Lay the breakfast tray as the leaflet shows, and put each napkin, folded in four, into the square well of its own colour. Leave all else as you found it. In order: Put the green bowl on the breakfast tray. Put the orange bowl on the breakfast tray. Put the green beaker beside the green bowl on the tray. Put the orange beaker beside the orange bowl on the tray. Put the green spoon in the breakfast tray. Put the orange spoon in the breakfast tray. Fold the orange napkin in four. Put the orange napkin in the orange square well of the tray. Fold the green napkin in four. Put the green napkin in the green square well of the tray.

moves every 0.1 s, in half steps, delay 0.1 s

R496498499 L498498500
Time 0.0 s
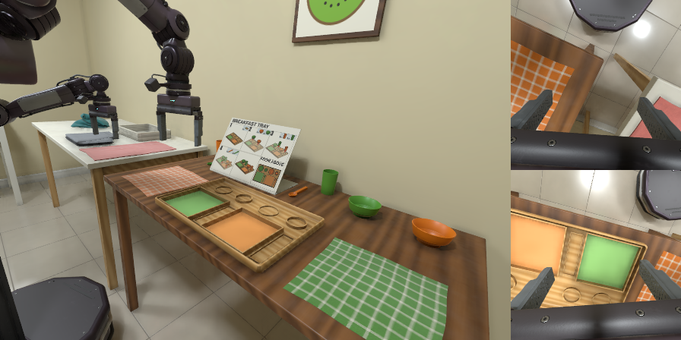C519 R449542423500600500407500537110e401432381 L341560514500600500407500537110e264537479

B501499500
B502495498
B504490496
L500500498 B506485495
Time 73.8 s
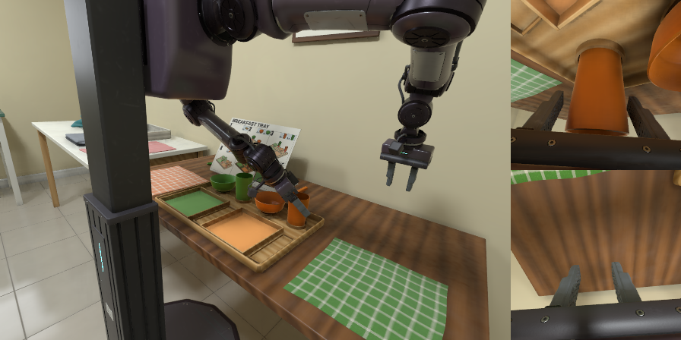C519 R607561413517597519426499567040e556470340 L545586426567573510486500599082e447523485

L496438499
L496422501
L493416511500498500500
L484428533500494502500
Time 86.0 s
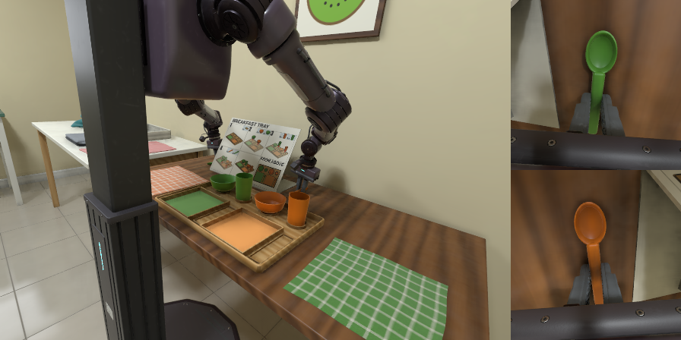C519 R556603496496598522425482564013e548511409 L456603586522597498429518568013e436518504

R501448486e521482491 L489446495
R503434480500498500500 L485432492
R507424473 L477422492502502500500
R510424461499496498500 L465426481503506503500
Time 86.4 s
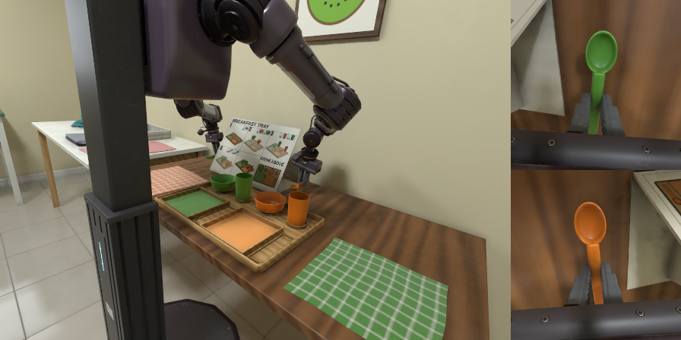C519 R557591493496597522425483563013e554507403 L453590585522597498429517568013e434522499

R509430447497490495500 L453438464503514503500
R508442432496486493500 L445458447505520503500
R509458420494482492500e533460448 L441478438507522506500
R509472414494478492500e538446446 L440490434506524508500
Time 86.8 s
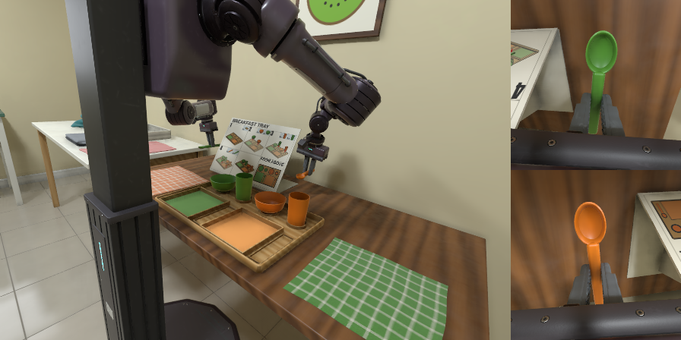C519 R559578483498598520420487559013e558504395 L444579579520598500435513575013e426529492

R509476414494478490500e532444444 L442496434507526506500
R507480413494476490500e522452444 L446498435507528506500
R506482415494474492500e512464441 L452498437507530506500
R506486419495472495500 L460498437507530506500
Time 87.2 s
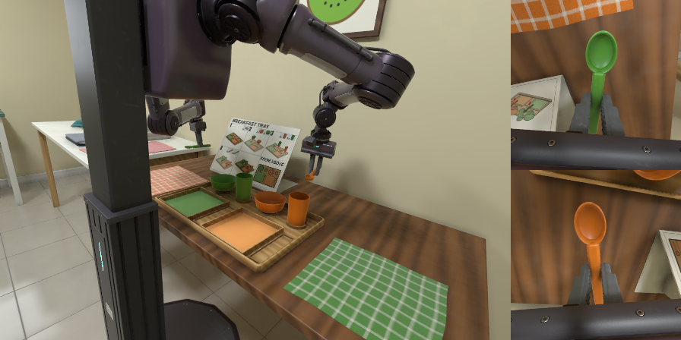C519 R560572462503599515409496542013e565490377 L430577563515599503453505588013e414537474

R506490427495470495500 L469498441505530503500
R505494437497468495500 L480500446503530503500
R505498448499468498500 L489502452501530502500
R503502453498468500500 L494504455501532502500
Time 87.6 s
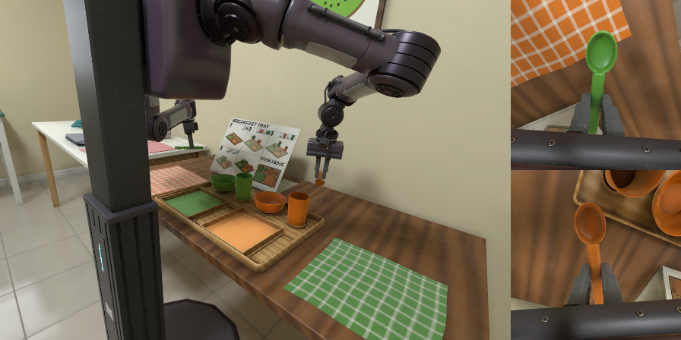C519 R562570447503599513402501520013e565485364 L424577550513599504475500597013e410539461

R502502457498468500500 L498504456500532502500
R502502459498470500500 L500502459500530500500
R502502459498470500500 L500502459500530500500
R502502459498470500500 L500502459500530502500e489498470
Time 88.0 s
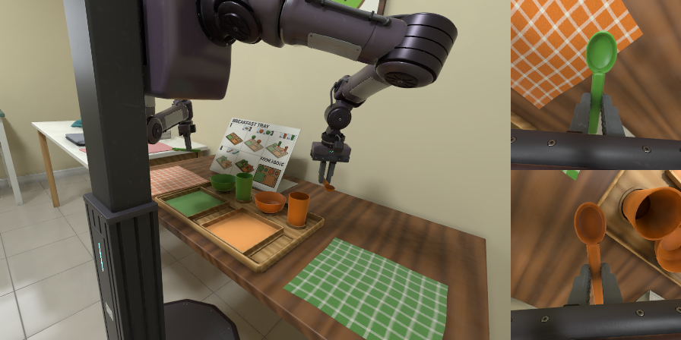C519 R562571437500599512400501496013e563481357 L424578541513599501499499600013e409539453

R502500457500468500500 L502502459500532500500e489496470
R502500459500468500500 L500502459500532500500e496496468
R504500460498470500500 L500504459500530502500
R504502460498470500500 L500504459500530502500
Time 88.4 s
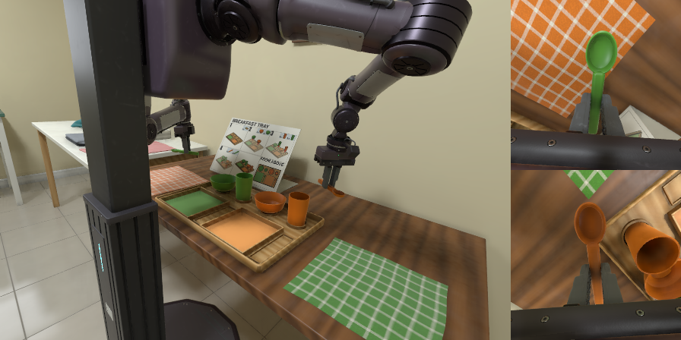C519 R563571429498599512403501475013e562478351 L424579533512599498521499598013e408538447

R501502461498468500500 L499502461500532500500
R499502463498468500500 L499504461500532500500e491492469
R497500462500470498500 L501504461500530500500e487492470
R495500462500470498500 L501504461500530500500e485490469
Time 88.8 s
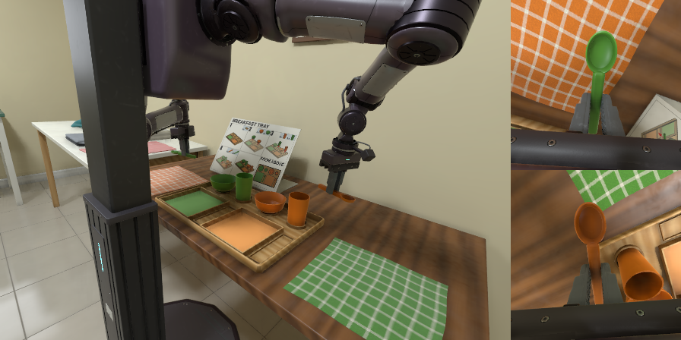C519 R564572420495599509414501449013e559473345 L425580523510599496546499589013e406536437

R493502463500468500500 L502506459500530500500e480490470
R490504467498468500500 L504504460500532500500e476490473
R490504467498470500500 L506502458500532500500e474488473
R489502469500470500500 L508502459500530500500e474486473
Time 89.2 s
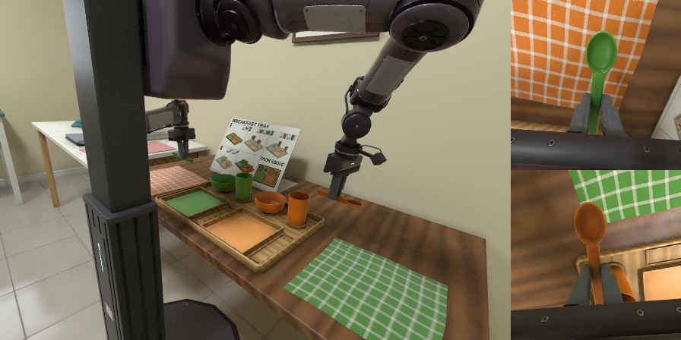C519 R562573412494600508429501430013e557470341 L426580514508599494566499575013e400534431

R487502470500468500500 L511502455500530500500
R484502471498468500500 L514502452500532500500
R482502473498470500500 L516502450500532500500
R480504472500470500500 L518502451498530500500
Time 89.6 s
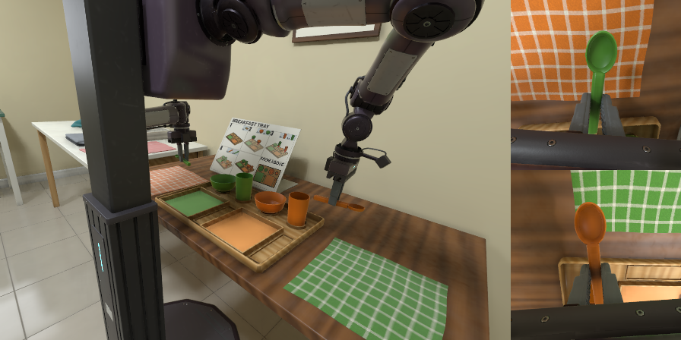C519 R560574405492600505447500415013e555467338 L429581504506600492582500557013e395529423

R480504474500468500500 L518502451498530500500
R477504476500468502500 L519504449500532500500
R475504477500470502500 L521504449500532500500
R472504479500470500500 L523502448498530500500
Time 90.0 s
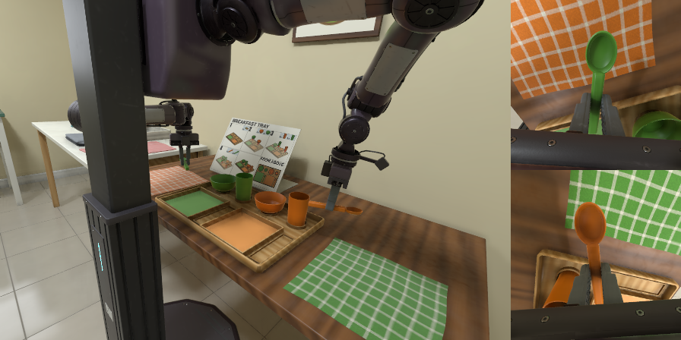C519 R555575399490599503469500405013e553465336 L433582492503600491593500536013e387525419

R470504480500468500500 L527500447498530500500
R468506480500468500500 L530502444498532500500
R467508482500470500500 L529502441498530500500
R467508484500470502500 L531500440498530500500
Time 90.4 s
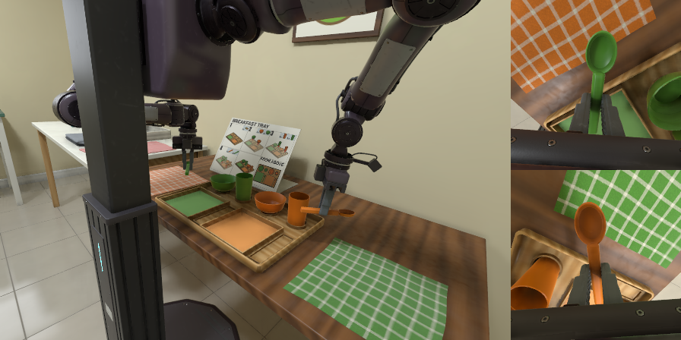C519 R549577395490599500493500400013e552464335 L440582480500599489599501512013e375521423

R463506485500468502500 L533502440498532500500
R469504490500476500500 L526502455499524498500
R484500496500488500500 L512500478499510498500
hold
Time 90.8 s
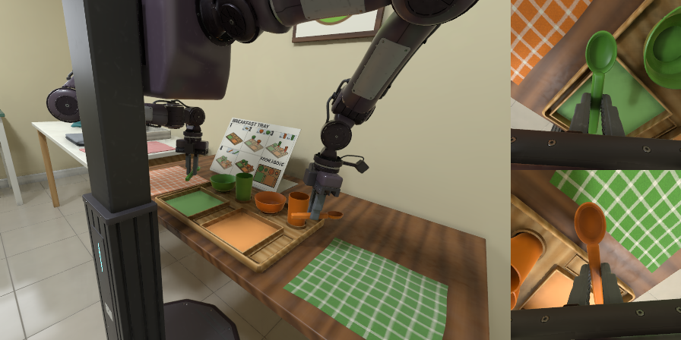C519 R542578393489599498513500401013e552464335 L446583469498599489600501493013e369521430

hold
L498500501500500500500
R489500495500494500500 L507500487500508500500
R476504490500480500500 L524500463500520500500
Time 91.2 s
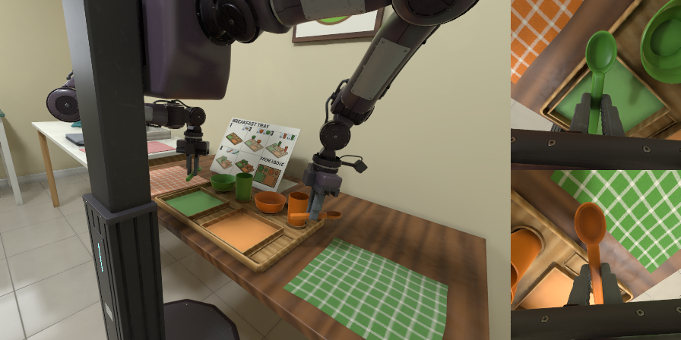C519 R542578392489599498514500401013e552464335 L446583468498599488600501492013e369521432

R466506486500472500500 L534502447498528500500
R464506487500470502500 L538504439498532500500
R462506487500468502500 L540502436498532500500
R463506485500468502500 L538502437498530500500
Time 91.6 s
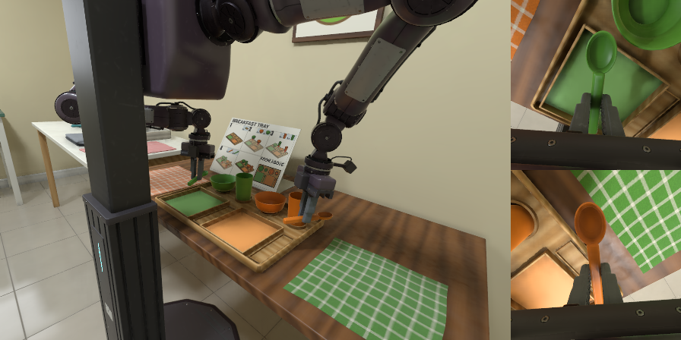C519 R536580390488599495535500406013e553465335 L454583456495599489596501470013e369526445

R463508485500470502500 L540502438496530499500
R463508485500468500500 L540502436496532499500
R461516490500468500500 L541506434498532500500
R456532495500470502500 L541518434498528500500
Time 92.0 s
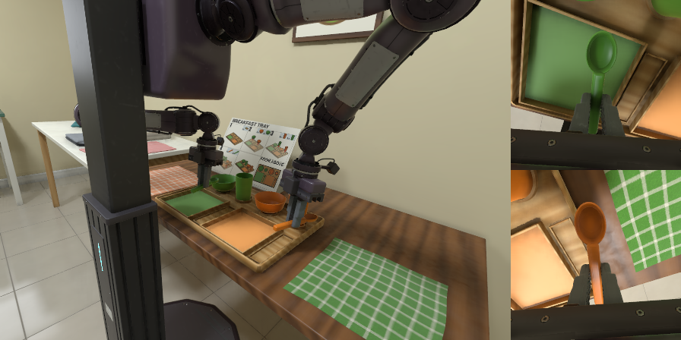C519 R528582387489599492557500418013e554468336 L463584442493599489586501449013e378532452

R459542500500474500500 L535530443498524500500
R464546505500478500500 L526538453498516500500
R469542509500484500500 L517536465499510498500
R475532508502490500500 L512528476499508498500
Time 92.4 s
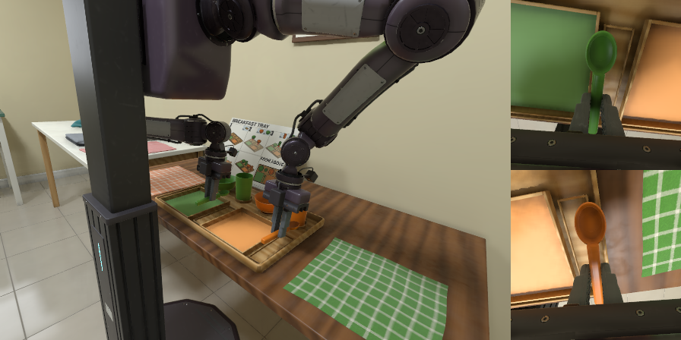C519 R520592387490599490571500430013e556479342 L470591430490599490577501436013e387535452

R483520504500494500500 L506518485
R491508502500498498500
hold
L498500500
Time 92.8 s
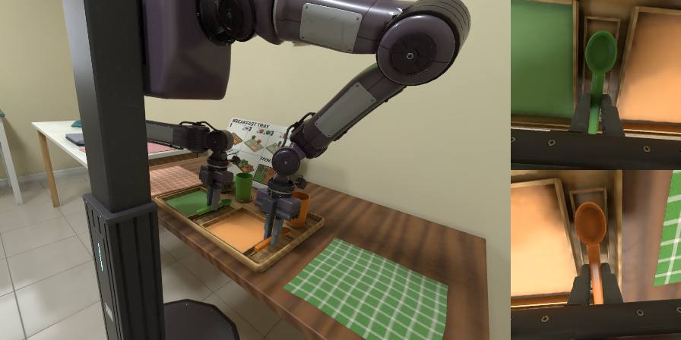C519 R517596388491599490574500433013e556482343 L472594428491599489575500434013e388536452

L498500500
hold
hold
R498498501 L497500503
hold
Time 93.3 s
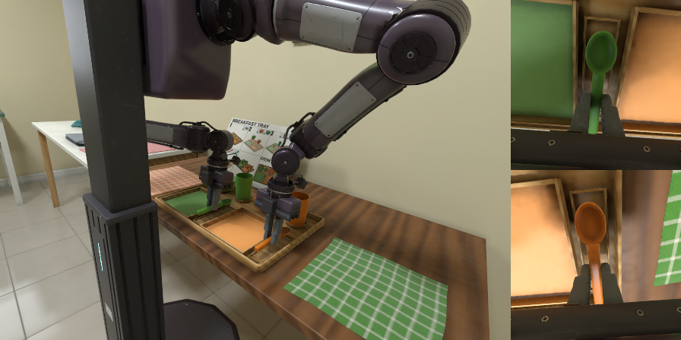C519 R517596388491599490574500433013e556482343 L472595428491599489575500434013e388536452

hold
R498498500
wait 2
R498500500
R498504501 L498502501
R498506501 L498508501
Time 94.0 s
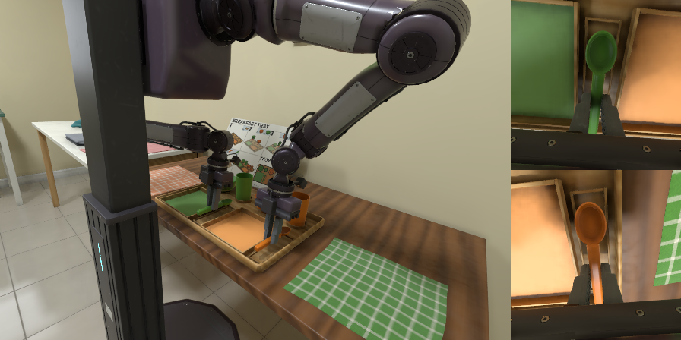C519 R517596388491599490574500433013e556482343 L472595428491599489575500434013e388536452

R498508500 L500510502
R498510501 L501512502
R498512501 L501514502
R498512501 L500514502
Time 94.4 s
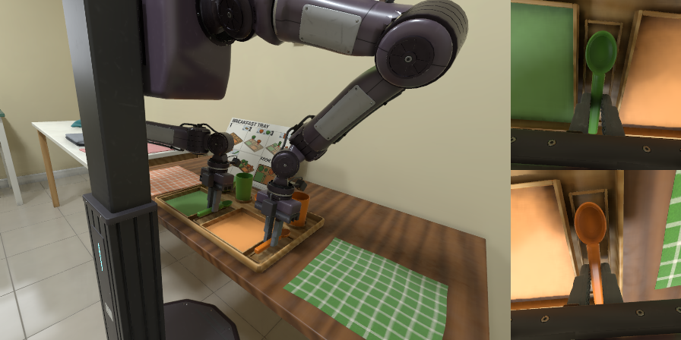C519 R517598389491599490574500433013e556484344 L472597429491599489575500434013e389536452

R498512501 L500514502
R498510500 L498512500
R496508499 L498508500
R496506499 L496506499
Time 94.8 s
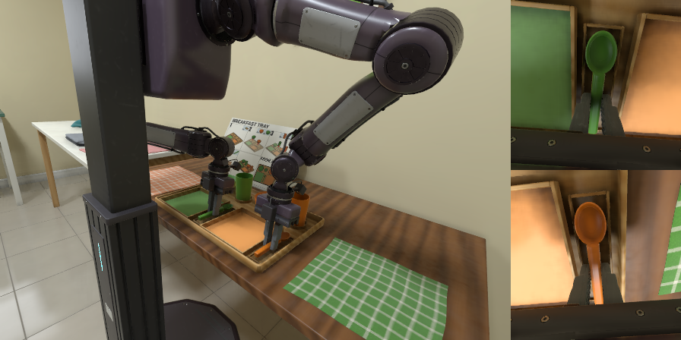C519 R517601389491599490574500433013e556485345 L473600429491599489575500434013e389536452

R498504500 L496504499
hold
hold
hold
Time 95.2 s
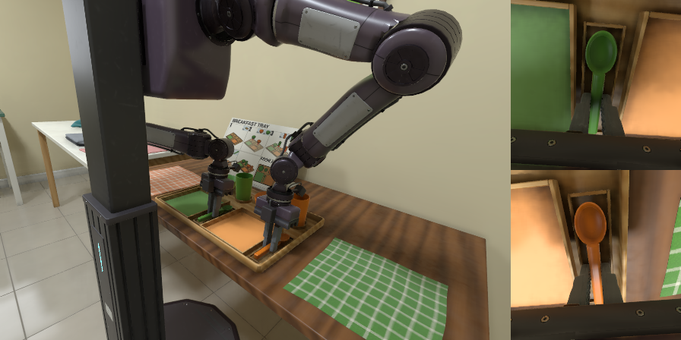C519 R517601389490599490574501433013e556485345 L472601429490599489575500434013e389536452

R498502500500500500514 L500500500500500500514
R498502500500500500507 L498500500500500500507
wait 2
L498500501
hold
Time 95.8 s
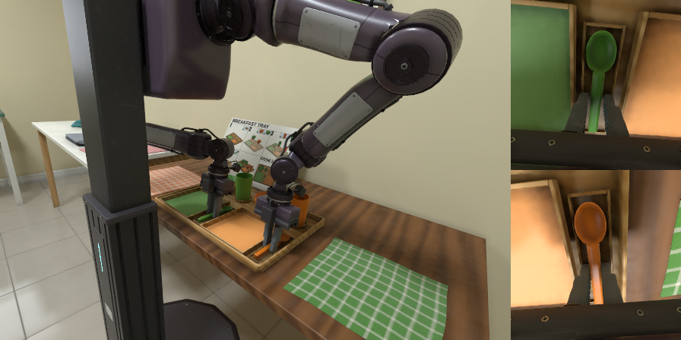C519 R517601389490599491574501433013e556485345 L472601429490599489575500434020e389536452

hold
hold
hold
R498502501
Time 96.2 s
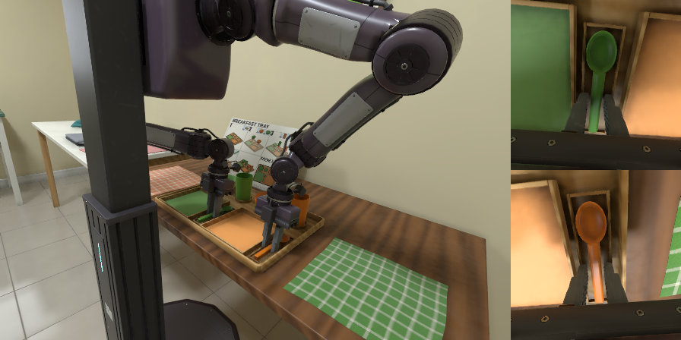C519 R517601389491599490574500433020e556485345 L472601429490599489575500434020e389536452

hold
hold
R498494501 L498492500
R498486501 L498482500
R496474499 L498472500
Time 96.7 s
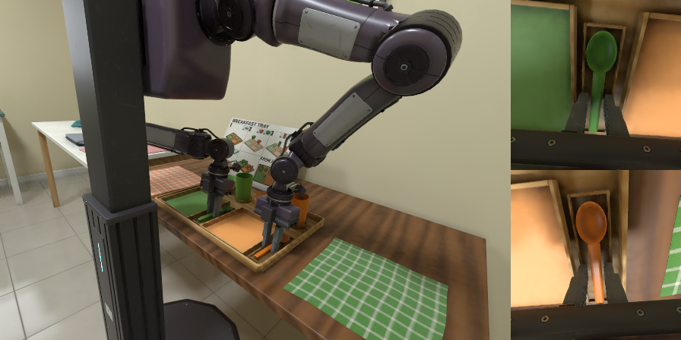C519 R517601389491599490574500433020e556485345 L473601429491599489575500434020e389536452

R496464499 L498466500
R497456497 L498458500
R497452497 L498454500e501500504
R498456500 L498456501
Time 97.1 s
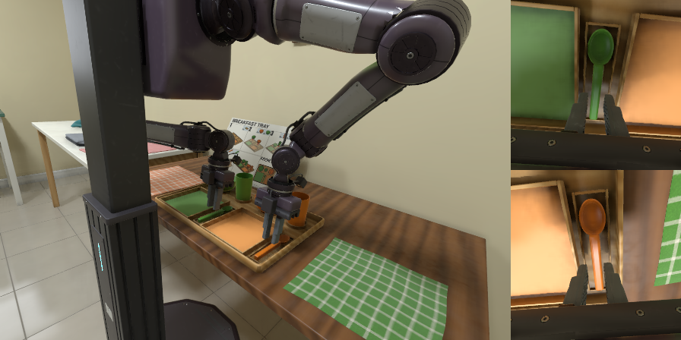C519 R517592389490599490574501433020e556479342 L473592429491599489575500434020e389536452

R500462502 L498462501
R500470502 L498472500
R498480500 L498480500
R498490500
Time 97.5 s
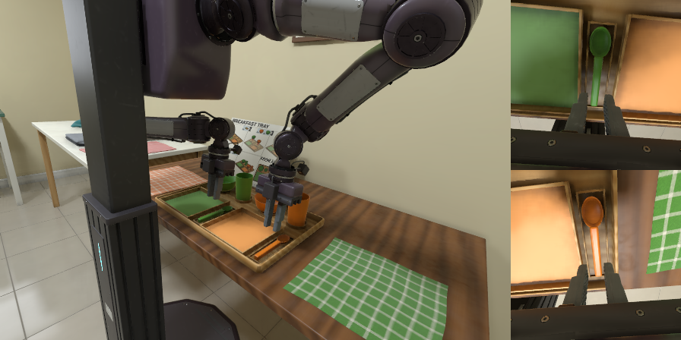C519 R517585389490599490574501433020e556476340 L473585429491599489575500434020e389536452

hold
L496500499
hold
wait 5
B498503503
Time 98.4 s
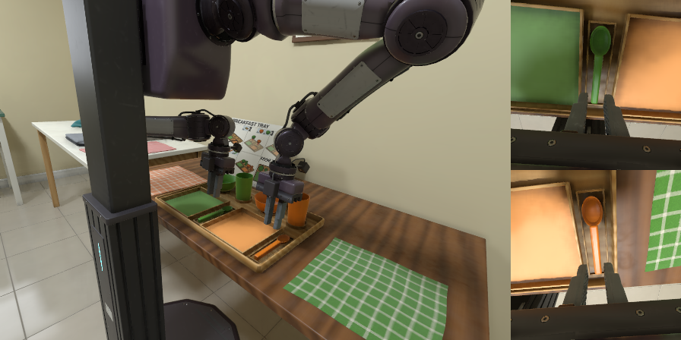C519 R517584389490599490574501433020e555475340 L472584429490599489575500434020e389536452

B494510514
B488520528
B481530542
L489500501 B475538554
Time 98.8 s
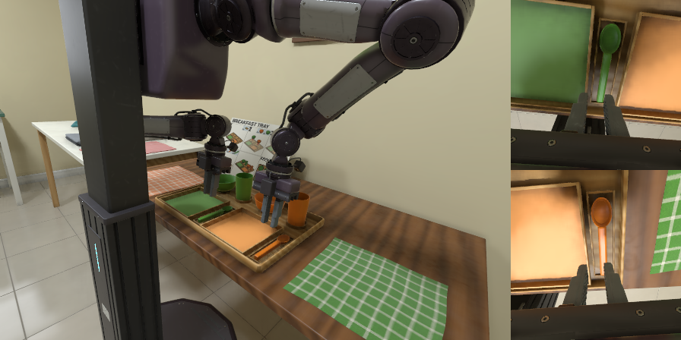C519 R512585394491599490578501437020e551476351 L465584432491599489579501438020e376536449

B471544563
B468547569
B467548570
B468548569
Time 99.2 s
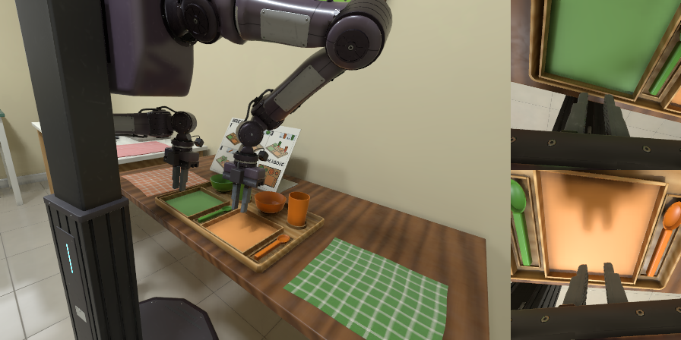C519 R488584411493599488589500454020e536475377 L435584438494599487589500455020e344536437

B470545565
B474539558
B479532547
R502500499 B485524534
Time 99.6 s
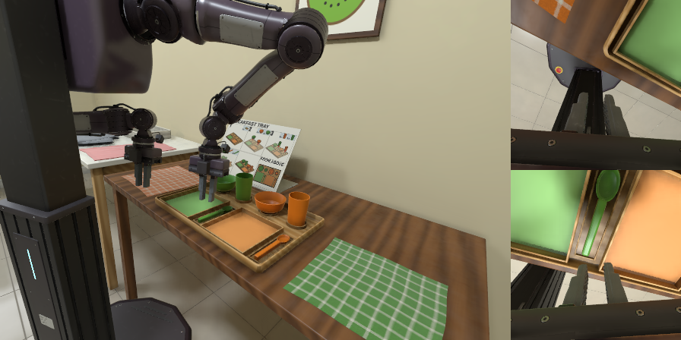C519 R466584421496599487595500470020e522475393 L409584439496599486596500471020e324536425

B491514519
hold
hold
hold
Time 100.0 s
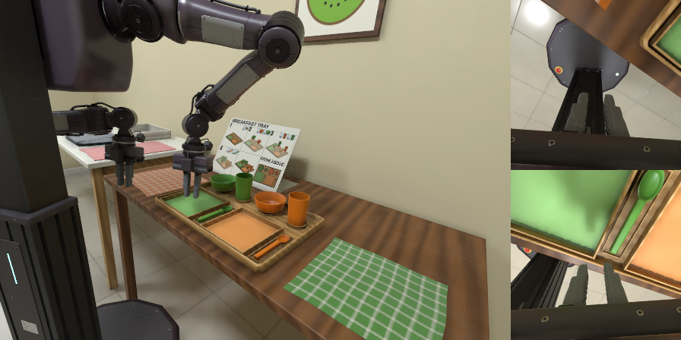C519 R457584423497599487597500476020e515475399 L399584437497599486597500478020e315536418

hold
hold
hold
hold
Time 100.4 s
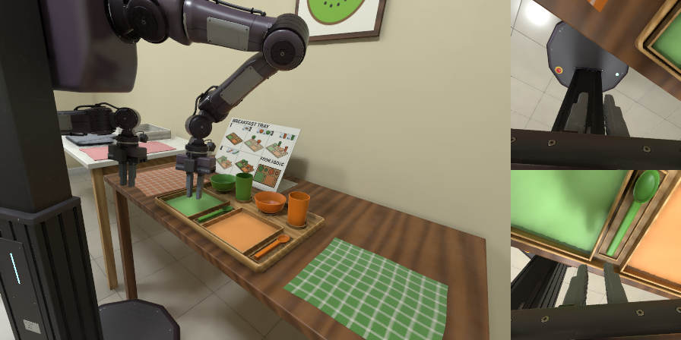C519 R458584424496599487597501476020e515475399 L400584438497599486597500478020e315536418

hold
hold
R499496506 L498498501500496500500
R495492513502502499500 L495498503500490500500
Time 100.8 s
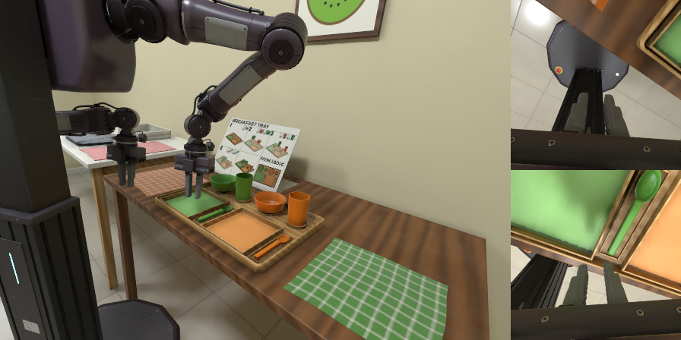C519 R458584424496599487597501476020e515475399 L400584438497599486597500478020e315536418

R493490521502504499500 L492498506500484500500
R491488529502504499500 L493496511500480500500
R490488539502504499500 L495496513500474498500
R489486545502506499500 L496496516500470498500
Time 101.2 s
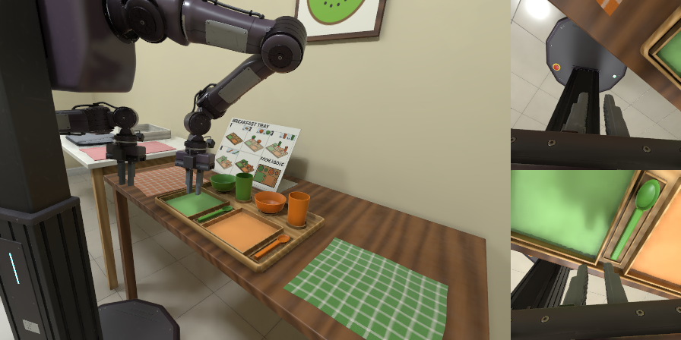C519 R457582429497599489596500474020e515478403 L399583440499599486600500491020e314535417

R489484545504506499500 L494496515498468500500
R490484541504506499500 L494496515498470500500
R488482540502506499500 L494496515500470500500
R488482542502506499500 L494496517500468500500
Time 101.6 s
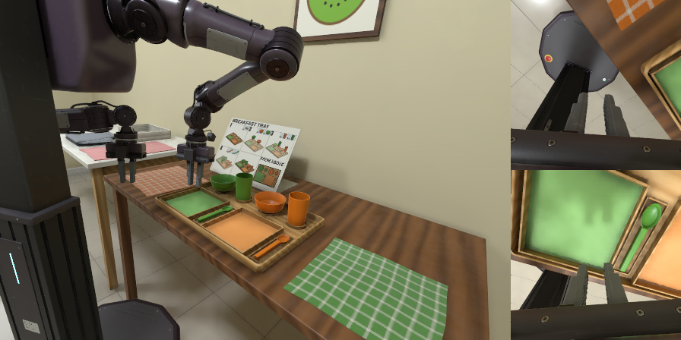C519 R455579439497600491595500469020e514483408 L398583443503599485599500515020e314535415

R489484545505506497500 L494498517500470500500
R489484545505506497500 L496498517500470500500
R489484543502506499500 L494496515500470500500
R489484543502506499500e493506537 L494494515500470500500
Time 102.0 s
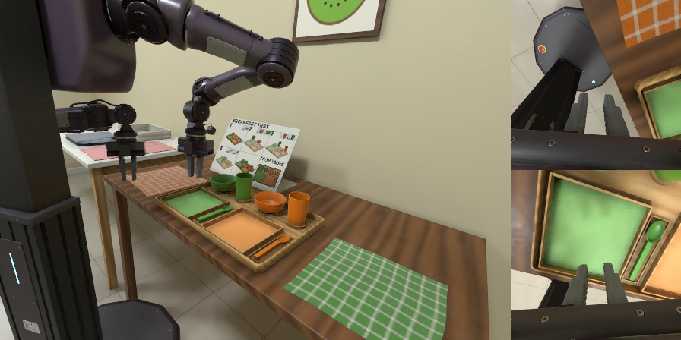C519 R454576448498600494594500465020e513486413 L398582447506599485594500535020e314535415

R489484543504506499500e494498542 L494496515500468500500
R488484542504506499500e494496542 L494496517499468498500
R488486542502506499500e491498543 L492496517499470498500
R486488542502506499500e489494545 L492496515500470500505
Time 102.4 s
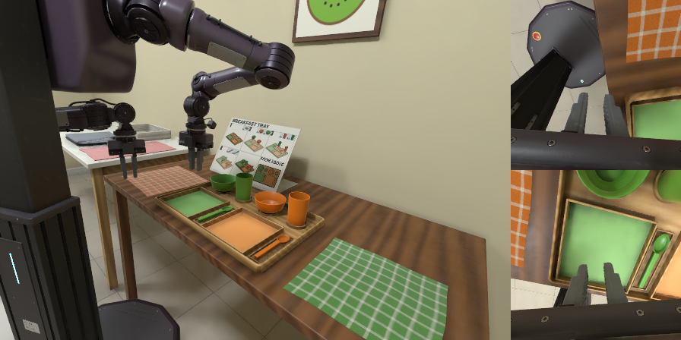C519 R452572459498600497592500460020e511486424 L397581452510599487580500559020e313534413

R486490542502506499500e489492545 L492496517500470500500
R486490542502506499500e489490545 L493496519500470498503
R483490543502506499500e487488546 L495496519500468498500
R481490543502508499500e487486546 L495496519500468500500e501504506
